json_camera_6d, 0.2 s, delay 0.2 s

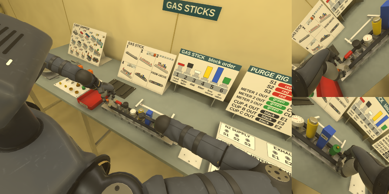R 84 184 729, -8 74 66, 44 -57 69, 6, tips 16 32 123, 16 63 125, 6 43 71, -10 40 63, -21 40 56. L -216 17 825, -8 74 66, -68 45 -58, 16, tips 15 -25 125, 15 -69 126, 6 -44 74, -10 -40 66, -21 -39 60. Base. Camera 1520, 8 -75 -66
{"right": {"position": [0.084, 0.184, 0.729], "rotation": [-0.896, -0.345, 0.280, 0.437, -0.571, 0.694], "gripper": 0.006, "thumb": [0.016, 0.032, 0.123], "index": [0.016, 0.063, 0.125], "middle": [0.006, 0.043, 0.071], "ring": [-0.010, 0.040, 0.063], "little": [-0.021, 0.040, 0.056]}, "left": {"position": [-0.216, 0.017, 0.825], "rotation": [0.729, 0.496, -0.472, -0.681, 0.446, -0.581], "gripper": 0.016, "thumb": [0.015, -0.025, 0.125], "index": [0.015, -0.069, 0.126], "middle": [0.006, -0.044, 0.074], "ring": [-0.010, -0.040, 0.066], "little": [-0.021, -0.039, 0.060]}, "base": [0.000, 0.000, 0.000]}

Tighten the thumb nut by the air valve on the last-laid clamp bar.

{"right": {"position": [0.086, 0.184, 0.729], "rotation": [-0.314, -0.649, 0.693, 0.946, -0.152, 0.287], "gripper": 0.000, "thumb": [0.017, 0.054, 0.116], "index": [0.019, 0.039, 0.116], "middle": [0.006, 0.044, 0.067], "ring": [-0.010, 0.040, 0.058], "little": [-0.021, 0.040, 0.053]}, "left": {"position": [-0.215, 0.016, 0.825], "rotation": [0.728, 0.496, -0.472, -0.681, 0.446, -0.581], "gripper": 0.016, "thumb": [0.015, -0.025, 0.125], "index": [0.015, -0.068, 0.125], "middle": [0.006, -0.044, 0.074], "ring": [-0.010, -0.040, 0.066], "little": [-0.021, -0.039, 0.059]}, "base": [0.000, 0.000, 0.000]}
